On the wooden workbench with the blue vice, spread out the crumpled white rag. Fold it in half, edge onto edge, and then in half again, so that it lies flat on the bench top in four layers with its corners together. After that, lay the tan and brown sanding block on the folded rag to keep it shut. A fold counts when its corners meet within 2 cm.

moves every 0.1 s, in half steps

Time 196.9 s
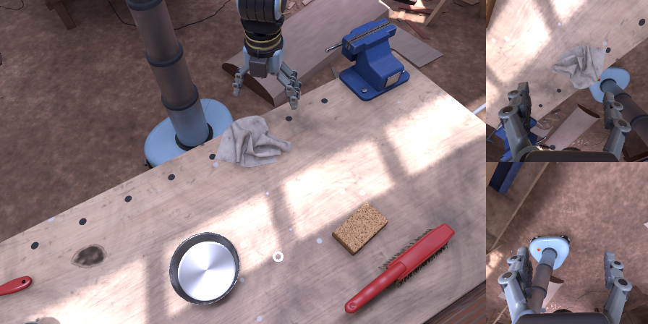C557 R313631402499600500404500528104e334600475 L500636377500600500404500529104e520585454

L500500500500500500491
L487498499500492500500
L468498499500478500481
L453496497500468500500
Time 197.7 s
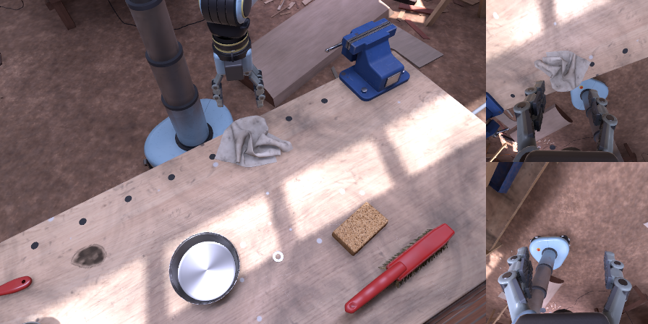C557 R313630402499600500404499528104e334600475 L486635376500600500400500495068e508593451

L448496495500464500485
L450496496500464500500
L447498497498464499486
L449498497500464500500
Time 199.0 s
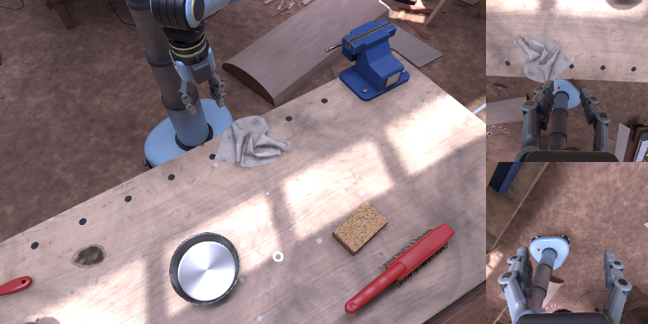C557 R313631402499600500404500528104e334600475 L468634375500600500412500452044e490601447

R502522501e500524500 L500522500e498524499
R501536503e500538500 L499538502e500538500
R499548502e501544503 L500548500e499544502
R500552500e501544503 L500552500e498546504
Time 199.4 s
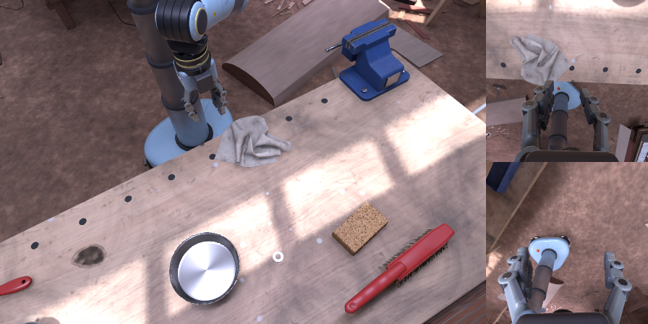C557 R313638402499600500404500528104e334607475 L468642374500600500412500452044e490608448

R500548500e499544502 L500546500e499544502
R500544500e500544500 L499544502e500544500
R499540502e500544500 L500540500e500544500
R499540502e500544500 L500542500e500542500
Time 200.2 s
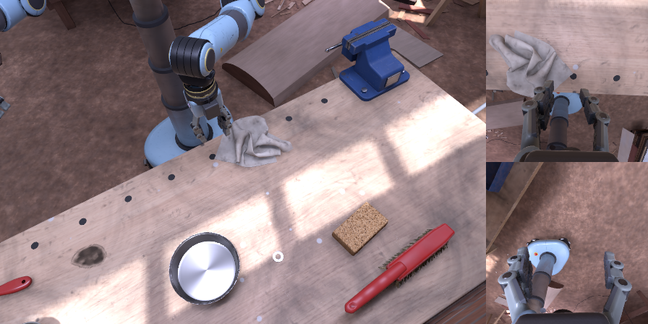C557 R313657402499600500404500528104e334626475 L468661375500600500412500452044e490626448

R500524500e500536496 L500524500e502536494
hold
hold
hold
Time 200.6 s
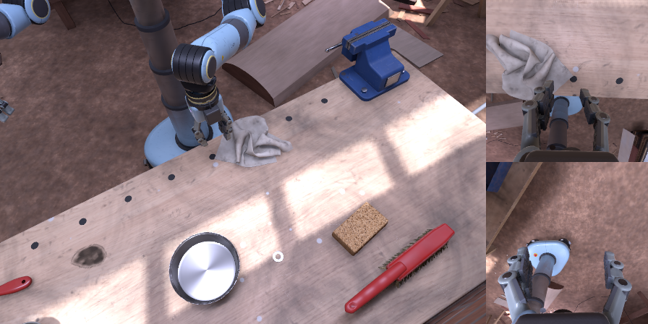C557 R313660402499600500404500528104e334630475 L468664374500600500412500452044e490631447

R501502503
hold
L500504500
L500526500
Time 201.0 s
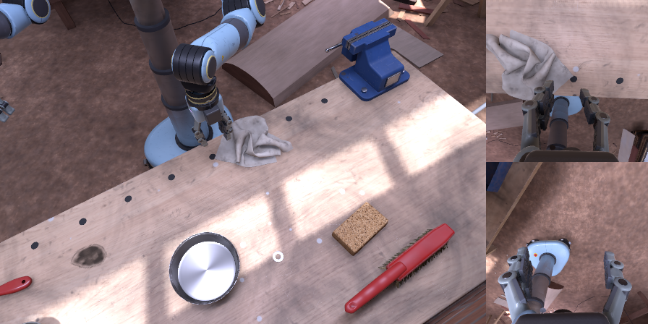C557 R313660402499600500404500528104e334630475 L468664374500600500412500452044e490631447

L498548499
L498564499
L499566497
L500556500
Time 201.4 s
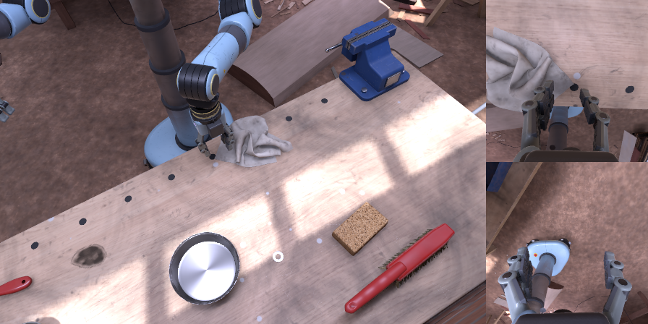C557 R313660402499600500404500528104e334630475 L467677374500600500412500452044e487633450

L501540503
L499526502
L500518500
hold
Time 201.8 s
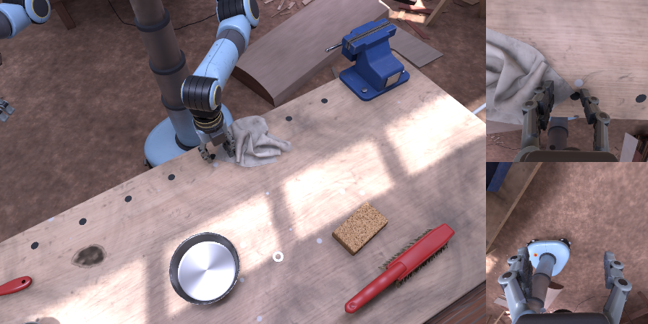C557 R313660402499600500404500528104e334630475 L467683374500600500412500452044e486634451

hold
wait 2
L500502500
L500502500500500500460
L500502500500500500460
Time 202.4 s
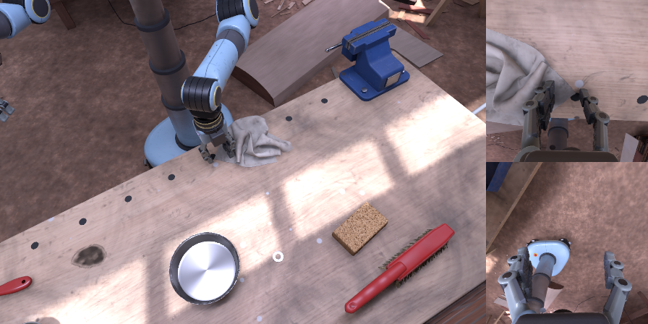C557 R313660402499600500404500528104e334630475 L468684374500600500412500452037e486634451

L500502500500500500460
L499502502500500500490
L497502501500500500491
L500502500500500500494
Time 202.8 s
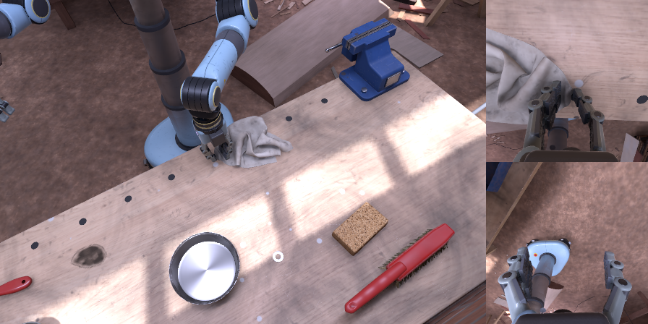C557 R313660402499600500404500528104e334630475 L467684374501600500412501452019e485634451

L500502500499500502490
L500502500499500502492
L500502500500500500495
hold
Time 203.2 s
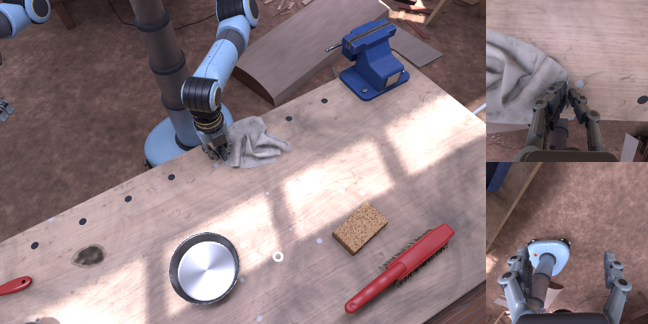C557 R313660402499600500404500528104e334630475 L467684374500600500412501452003e485634451

hold
hold
hold
hold
L492474503493504501500
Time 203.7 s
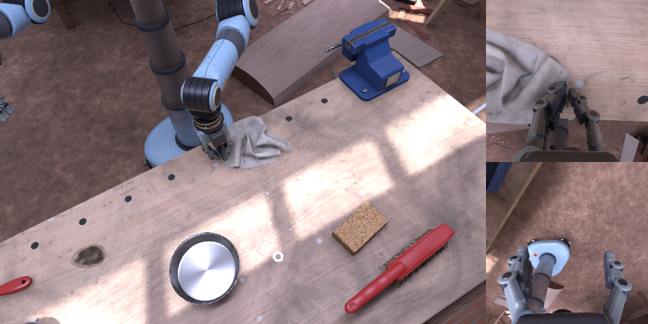C557 R313660402499600500404500528104e334630475 L467684374500600500412501452002e485634451

L485444504485508500500
L481416509478512499500
L476400511476514500500
L468394512474514500500
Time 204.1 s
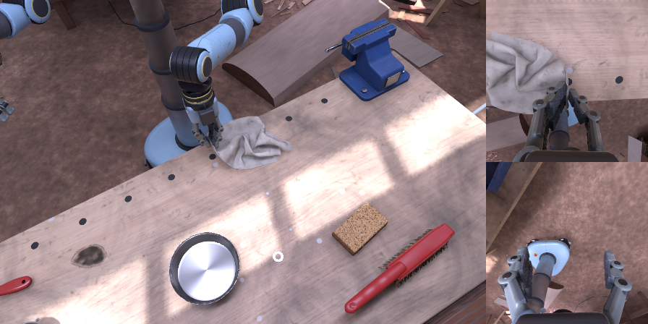C557 R313660402500600500404500528104e334630475 L463668376500599485409494460002e489635456

L465396511476516500500
L462408512481520505500
L462420512484524511500
L459428513487528514500
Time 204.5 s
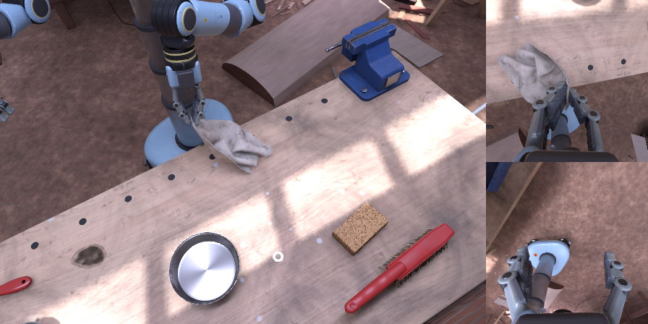C557 R313661402500600500404500528104e334630475 L456648378494595470404486474002e491634456

L457428514488532517500
L452428514488534519500
L450428515488534519500
L448426514488532519500
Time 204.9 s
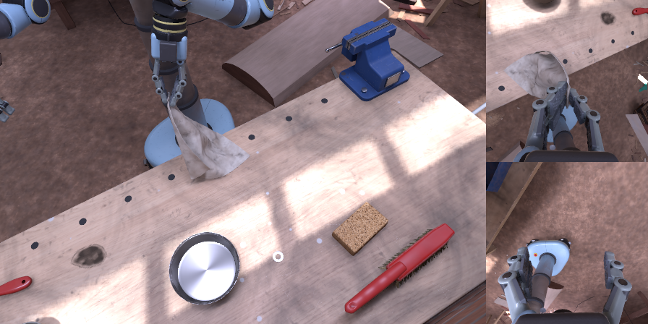C557 R313660402499600500404500528104e334630475 L447635381477591465403474496002e496631452

L448426514488532519500
L447426516489534519500
L449428517489534519500
L454432515488530517500
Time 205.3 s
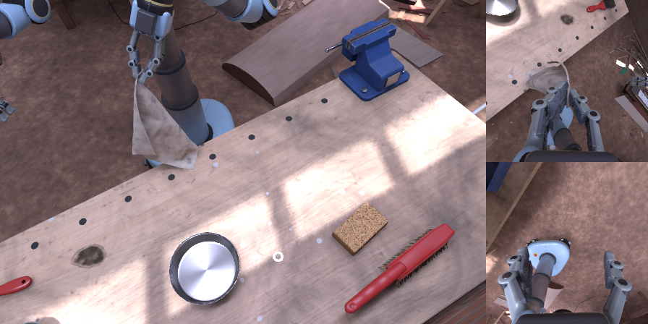C557 R313661402499600500404500528104e334630475 L435617384456583465411462524002e498627446

L459442513489526515500
L475464507493516510500
L492488503
hold
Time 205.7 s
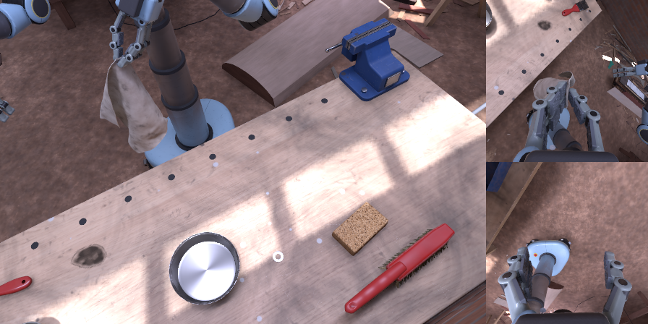C557 R313661402499600500404500528104e334630475 L430610386446578467417457536002e498624443

hold
hold
hold
hold
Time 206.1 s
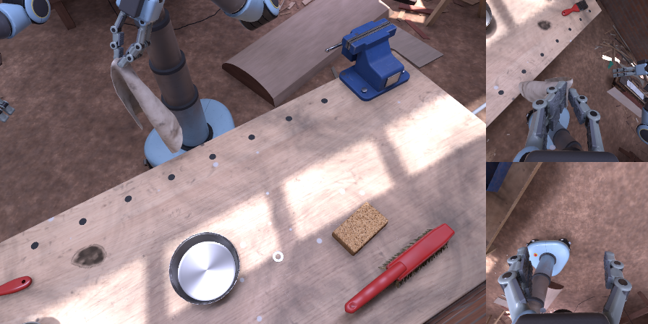C557 R313661402499600500404500528104e334630475 L430610386446577467417457536002e498624443

hold
hold
hold
hold
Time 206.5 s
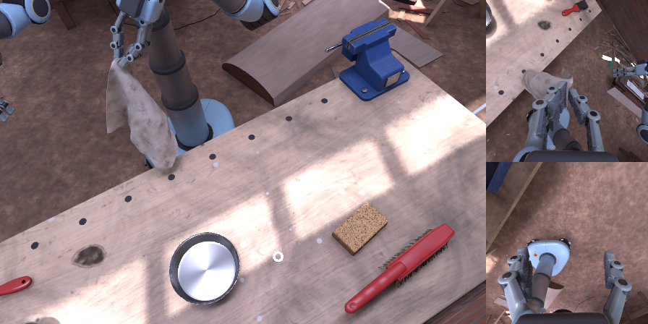C557 R313660402499600500404500528104e334630475 L430610386446577467417457536002e498624443

hold
hold
hold
hold
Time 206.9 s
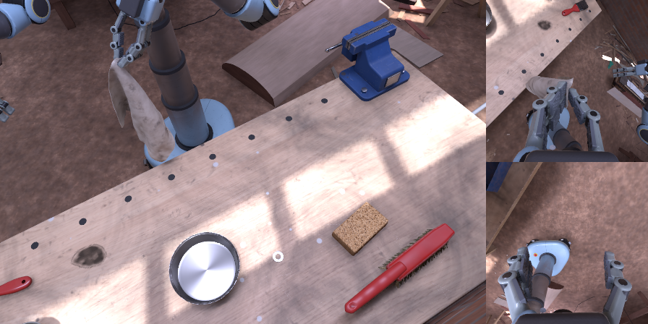C557 R313660402499600500404500528104e334630475 L430610386446577467417457536002e498624443

hold
hold
hold
hold
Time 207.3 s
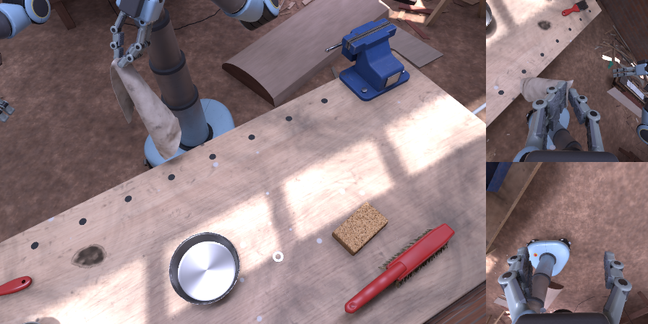C557 R313660402499600500404500528104e334630475 L430610386446577467417457536002e498624443

hold
hold
hold
hold
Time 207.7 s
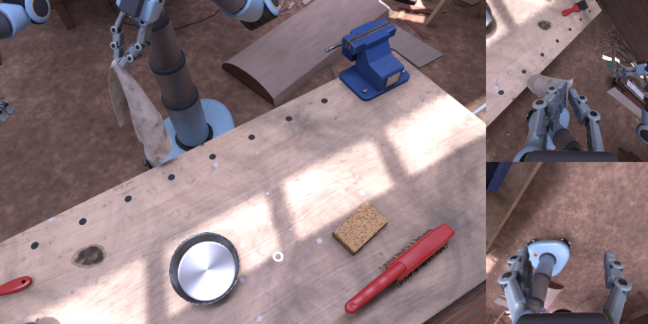C557 R313661402499600500404500528104e334630475 L430610386446577467417457536002e498624443

hold
hold
hold
hold
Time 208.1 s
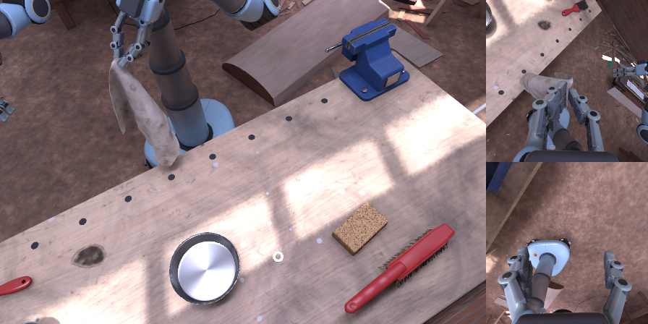C557 R313661402499600500404500528104e334630475 L430610386446577467417457536002e498624443

hold
hold
hold
hold
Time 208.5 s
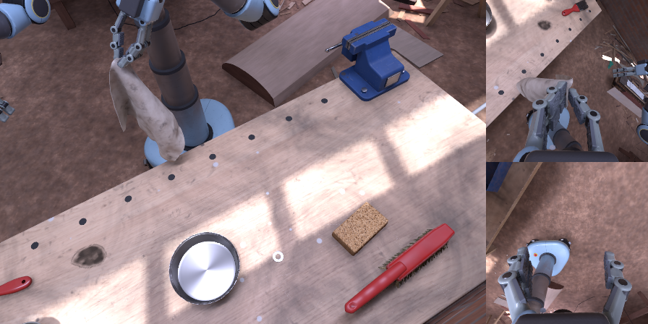C557 R313661402499600500404500528104e334630475 L430610386446577467417457536002e498624443

hold
hold
hold
hold
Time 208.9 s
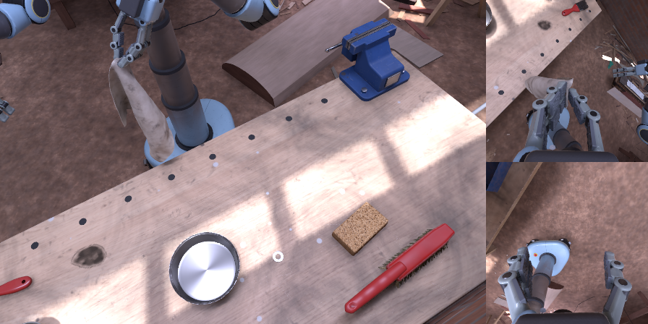C557 R313661402499600500404500528104e334630475 L430610386446577467417457536002e498624443

hold
hold
hold
hold
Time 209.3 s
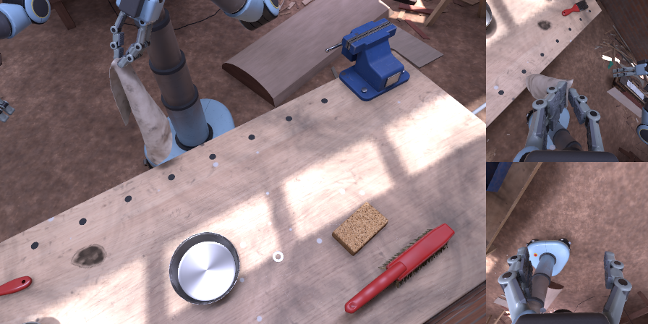C557 R313661402499600500404500528104e334630475 L430610386446577467417457536002e498624443

hold
hold
hold
hold
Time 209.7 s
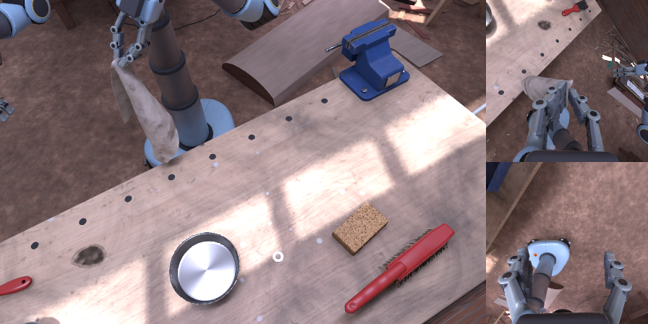C557 R313661402499600500404500528104e334630475 L430610386446577467417457536002e498624443

hold
hold
hold
hold
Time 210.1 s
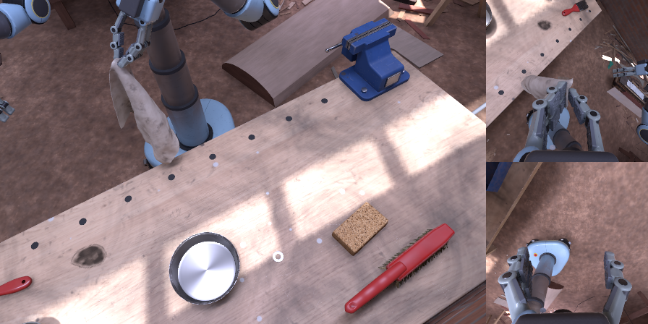C557 R313661402499600500404500528104e334630475 L430610386446577467417457536002e498624443

hold
hold
hold
hold
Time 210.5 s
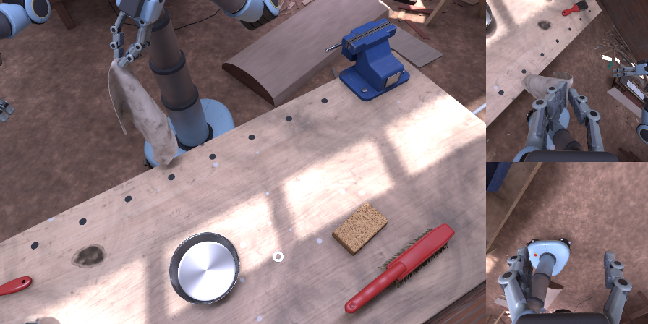C557 R313661402499600500404500528104e334630475 L430610386446577467417457536002e498624443

L500522500494498489500
L503546499488494477500
L502560501485490469500
L504560500484488467500
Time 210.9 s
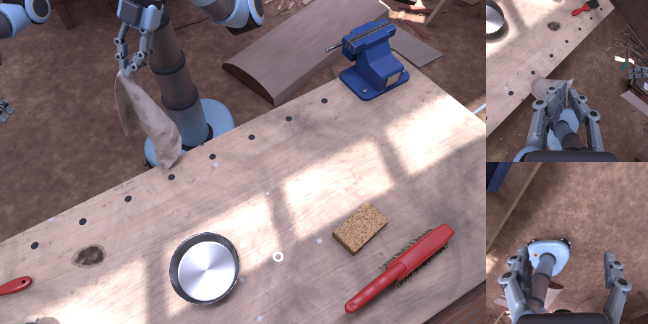C557 R313660402499600500404500528104e334630475 L430618385457581460411471535002e485633448

L511560500483488464500
L518558499485488465500
L529558498491490470500
L541558492500492474500
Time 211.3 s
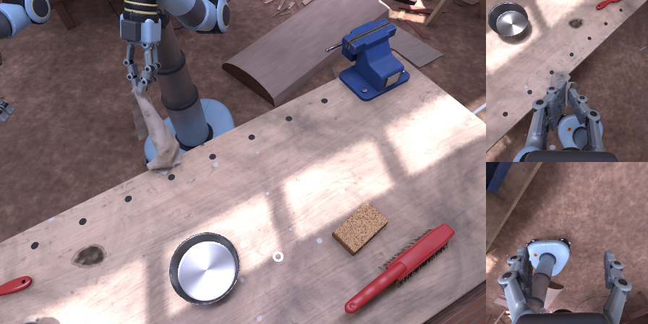C557 R313661402500600500404500528104e334630475 L434630385480584450405495530002e465641463

L561556485511496479500
L577554479519496482500
L587552475520496485500
L587548475521498487500
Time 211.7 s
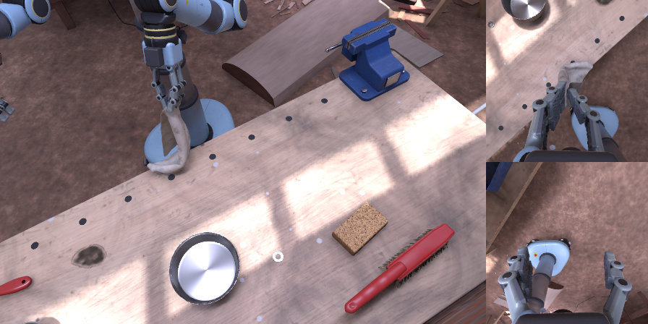C557 R313660402499600500404500528104e334630475 L449642380493591459404505527002e481639460

L587546477522500490500
L585546476523500492500
L585546476525498493500
L585546476522498494500
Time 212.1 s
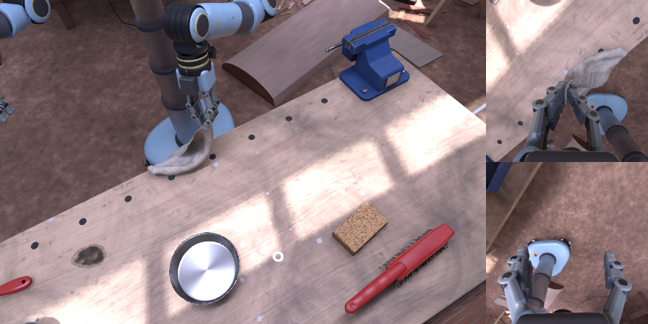C557 R313660402499600500404500528104e334630475 L467653375499597476404506528002e498630454

L585544476519500495500
L587542477517500496500
L587540475514500497500
L587542475512500498500
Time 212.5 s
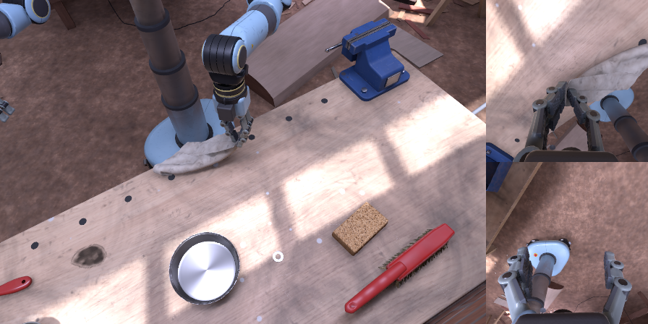C557 R313660402499600500404500528104e334630475 L485663370501600490404504529002e507623450

L587540477511500500500
L587540477511500500500
L585536476509500500500
L582534477507500499500
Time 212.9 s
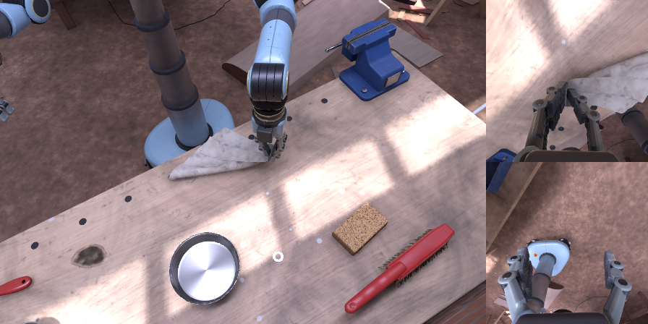C557 R313660402499600500404500528104e334630475 L504672364499600499404500529002e509618444

L579530478
L576526481
L574522480
L572520479
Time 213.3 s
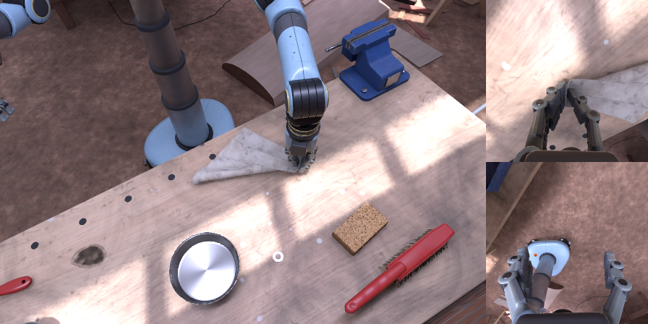C557 R313660402499600500404500528104e334630475 L521678360499600501404499528002e509613438

L570514480
L565510480499500497500
L560506482
L548506484499500497500
